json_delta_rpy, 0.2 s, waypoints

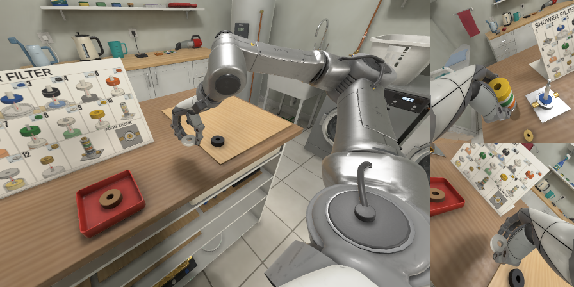R 502 -216 967, 2 1 -100, 94 35 3, 41, tips 14 21 134, 26 78 136, 7 78 135, -11 47 60. L 562 511 1081, 0 -28 -96, -100 0 0, 40, tips 14 -21 134, 25 -77 136, 7 -77 135, -11 -47 60. Head -35 38. Camera 125 -49 1264, 64 -45 -62, -57 -82 0

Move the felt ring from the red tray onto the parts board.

{"right": {"position": {"x": 6.6, "y": -49.3, "z": -1.3}, "rotation": {"roll": 0.0, "pitch": 0.0, "yaw": -0.5}, "grip": 0.25, "thumb": {"thumb_x": -0.5, "thumb_y": 12.0, "thumb_z": -2.0}, "index": {"index_x": -0.8, "index_y": -5.8, "index_z": -1.5}, "middle": {"middle_x": 0.0, "middle_y": -5.6, "middle_z": -1.7}, "ring": {"ring_x": 0.0, "ring_y": 0.1, "ring_z": 0.0}}, "left": {"position": {"x": 0.2, "y": 0.3, "z": 0.1}, "grip": 0.24, "thumb": {"thumb_x": 1.0, "thumb_y": -21.0, "thumb_z": -5.0}, "index": {"index_x": -0.9, "index_y": 10.4, "index_z": -2.4}, "middle": {"middle_x": -0.1, "middle_y": 9.1, "middle_z": -3.0}, "ring": {"ring_x": 0.0, "ring_y": 0.6, "ring_z": 0.1}}}
